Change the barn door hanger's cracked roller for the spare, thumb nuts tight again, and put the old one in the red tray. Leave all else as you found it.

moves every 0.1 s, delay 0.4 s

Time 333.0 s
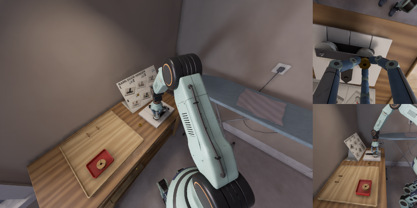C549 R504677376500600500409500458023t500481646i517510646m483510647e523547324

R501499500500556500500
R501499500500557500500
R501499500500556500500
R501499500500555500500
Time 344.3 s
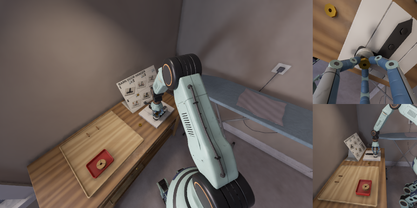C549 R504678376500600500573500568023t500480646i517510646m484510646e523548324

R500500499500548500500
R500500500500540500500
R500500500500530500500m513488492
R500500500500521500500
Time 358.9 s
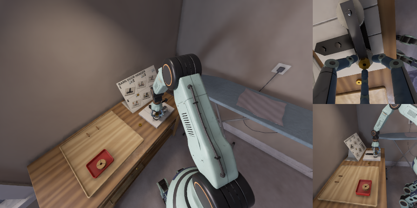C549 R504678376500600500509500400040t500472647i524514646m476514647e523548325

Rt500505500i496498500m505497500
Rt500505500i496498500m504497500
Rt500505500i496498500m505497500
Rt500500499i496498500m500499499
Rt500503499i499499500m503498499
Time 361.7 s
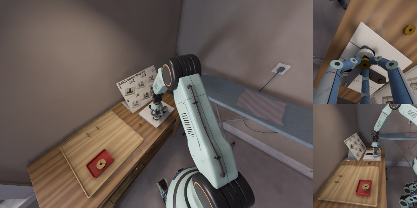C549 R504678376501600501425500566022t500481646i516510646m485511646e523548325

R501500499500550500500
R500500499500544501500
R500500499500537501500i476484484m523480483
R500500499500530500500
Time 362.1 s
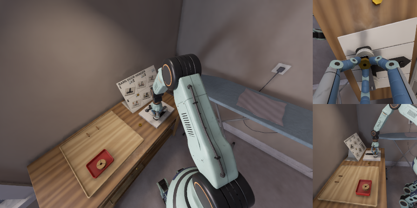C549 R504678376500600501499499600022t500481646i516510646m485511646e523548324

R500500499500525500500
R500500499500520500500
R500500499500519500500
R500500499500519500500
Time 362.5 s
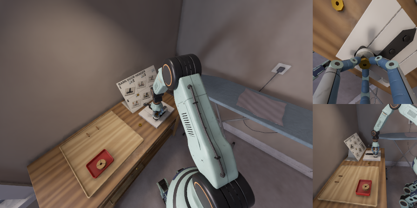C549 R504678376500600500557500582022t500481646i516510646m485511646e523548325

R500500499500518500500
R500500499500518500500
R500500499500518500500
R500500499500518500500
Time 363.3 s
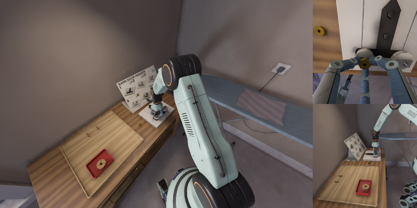C549 R504678376500600500593500537022t500481646i516510646m485510646e523548325

R500500499500519500500
R499500499500519500500
R499500499500518500500
R500500499500518500500
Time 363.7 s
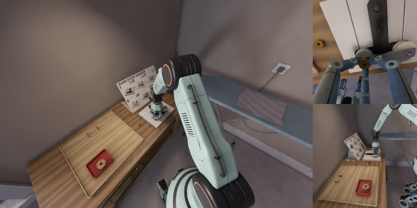C549 R504678376500600500599500513022t500481646i516509646m485510646e523548325

R500500500500519500500
R499500500500519500500
R499500500500518500500t500520490i479487486m519481486
R499500500500517500500t500521489i476487484m519479484
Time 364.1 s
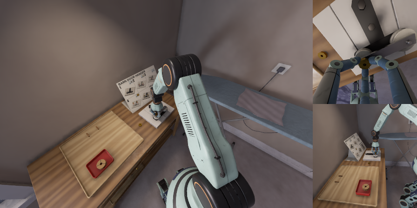C549 R504678376500600500598500482022t500481647i516509646m485510646e523548325

R500500500500514500500t500522488i475487483m519477483
R500500500500499500500i474488483m518475483
Rm518476484
hold
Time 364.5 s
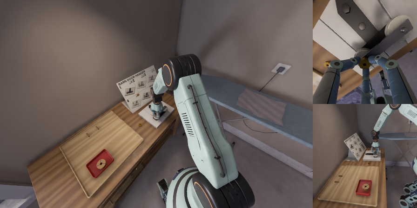C549 R504678376500600500590500456022t500480647i518508646m486512646e523548325

hold
hold
R499500500500503500500
R499500500500506500500t500529483i468485477m525474477
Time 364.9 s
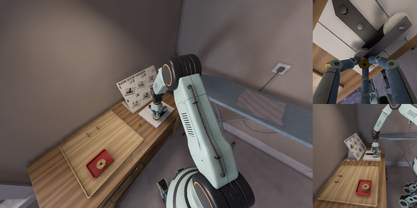C549 R504678376500600500589500454022t500480647i517508646m486510646e523548325

R499500500500506500500t500530482i467484475m527473475
R499500500500506500500i466484475
R500500500500507500500
R500500500500507500500
R500500500500506500500
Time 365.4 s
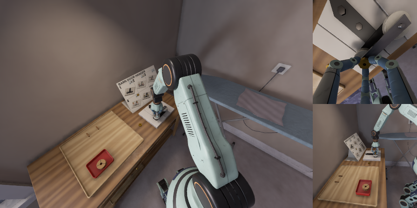C549 R504678376500600500587500450022t500480647i517508646m486510646e523548325

R500500500500506500500m526472475
R500500500500507500500
R500500500500507499500
R500500500500507499500
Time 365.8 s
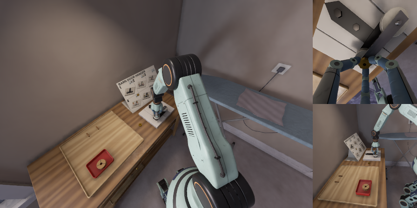C549 R504678376500600500582500443022t500480646i517508646m486511646e523548325

R500500500500506500500
R500500500500505500500t501530482i466485475m525471475
R500500500500504500500
R500500500500503500500
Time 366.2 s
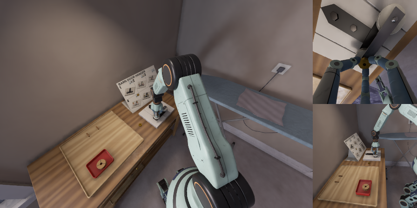C549 R504678376500600500577500436022t500480646i517508646m486510646e523548325

R500500500500503500500
R500500500500503500500
R500500500500503500500t501530482i466486476m525470475
R500500500500503500500
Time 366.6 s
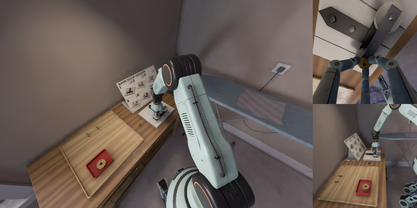C549 R504678376500600500573500432022t500480646i517508645m486510646e523548325

R500500501500503500500
R500500501500503500500
R500500500500503500500t501530482i466487476m524469475
R500500500500503499500
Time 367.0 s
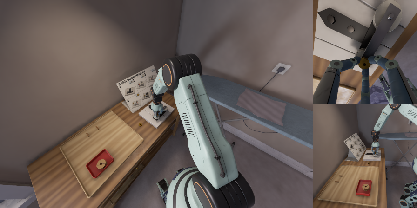C549 R504678376500600500571500430022t500480646i517508646m486510646e523548325

R500500501500503499500
R500500501500503500500
R500500500500504500500
hold
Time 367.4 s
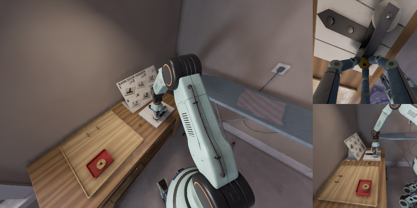C549 R504678376500600500569500428022t500480646i517508645m486510646e523548325

R500500501500503500500
R500500501500503500500t501530482m523468475
R500500500500504500500
Rt501530481
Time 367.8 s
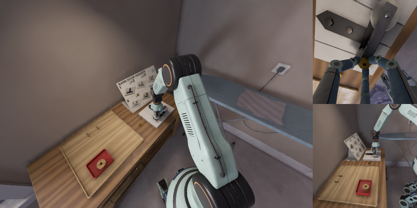C549 R504678376500600500567500426022t500480646i516509645m486510646e523548325

R500500501500503500500t501530481
R500500501500503500500t501530481
R500500501500504500500t501530481i467487476m523467474
Rt501530482
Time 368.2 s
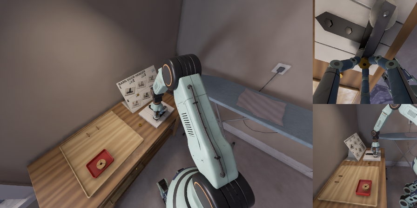C549 R504678376500600500565500424022t500480646i516509645m486510646e523548325

R500500500500500500500t501530482
Rt501530482
Rt501530482m523467475
Rt501530482i467487477
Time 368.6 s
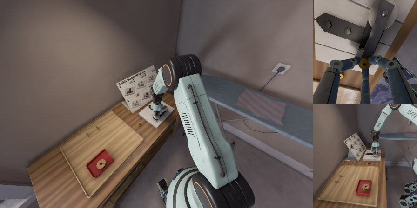C549 R504678376500600500563500422021t500480646i516509645m486510646e523548325

Rt501530482
Rt501526485i472487481m524472477
Rt500512495i487495494m511488493
Rt500499500i501500500m499500500
Rt500497500i502501500m497501500
Rt500496500i503502500m495501500
Rt500491500i508506500m489504500
Ri509506500m488504500
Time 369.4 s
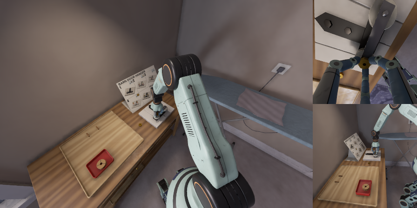C549 R504678376500600500564500423023t500479647i517509646m486511646e523548325

Rt500495500i506504501m492503500
Rm497501501
hold
Rm501500500
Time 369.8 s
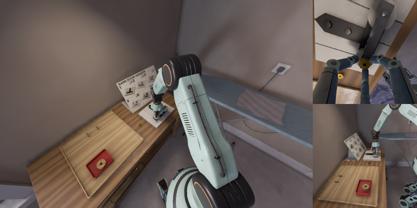C549 R504678376500600500563500422036t500472647i522512646m479513646e523548325

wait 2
R500497500
R500494500
R500493500500498500500
R500492500500496500500
R500491500500493500500
R500491500500491500500
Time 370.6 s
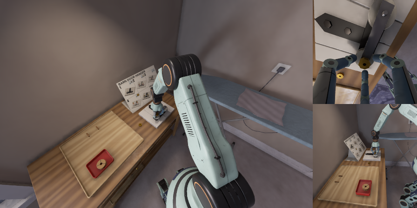C549 R504678376500600500563500422045t500470647i526515647m474515646e523548324

R499491500500489500500
R498490500500488500500
R496490499500488500500
R493492497500487500500
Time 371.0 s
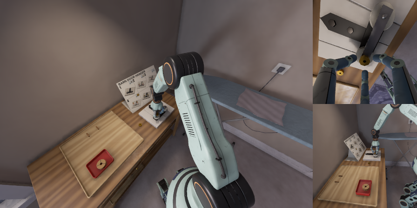C549 R504674376500600500567500426045t500470647i526515647m474515646e523546323

R491494495500486500500
R490496495500486500500
R489498495500486500500
R488500495500486500500
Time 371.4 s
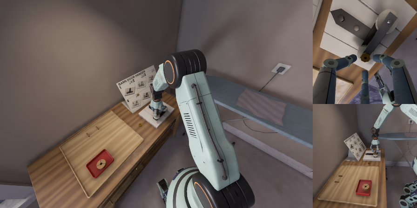C549 R503670376500600500579500439045t500470647i526515647m474515646e523543321

R488500495500485500500
R488501495499484500500
R487501494499484500500
R487501494500485500500
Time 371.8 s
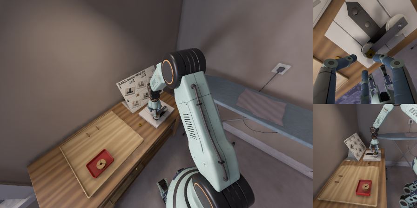C549 R499669374500600500590500457045t500470647i526515647m474515646e522542319

R487501494500484500500
R487501494500483500500
R487501494500483500500
R486502494500483500500
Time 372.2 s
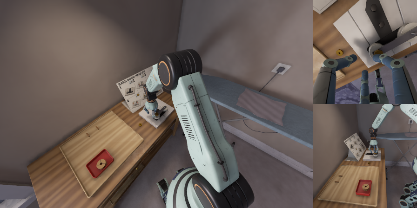C549 R493669371500600500598500479045t500470647i526515647m474515646e519542318

R486502494500483501500
R487501494500484501500
R487501493500483500500
R487501493500483500500
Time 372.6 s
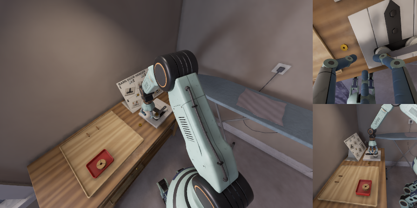C549 R488669368500600500600500504045t500470647i526515647m474515646e516543317

R486501494500483500500
R486501494500483500500
R486501494500483500500
R487502494500484500500
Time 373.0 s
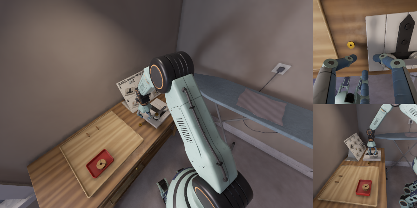C549 R482670366500600500597500526045t500470647i526515647m474515646e513543316

R487503494500484500500
R488505495500484500500
R490507496500484500500
R492510496500484500500
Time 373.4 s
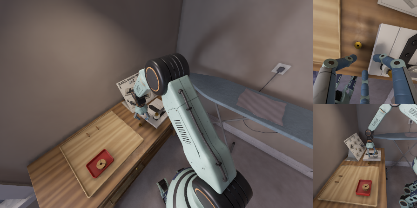C549 R476670363500600500585500553045t500470647i526515647m474515646e510544315

R495512497500485501500
R496512498500485501500
R498512499500485500500
R499512500500486500500
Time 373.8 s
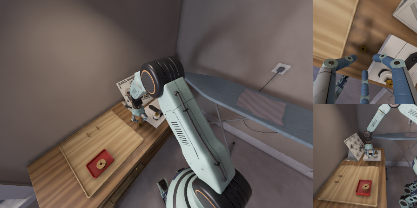C549 R471672361501600500570499572045t500470647i526515647m474515646e507546314

R500512500500487500500
R500512500500487500500
R500511500500487500500
R499510500500488500500
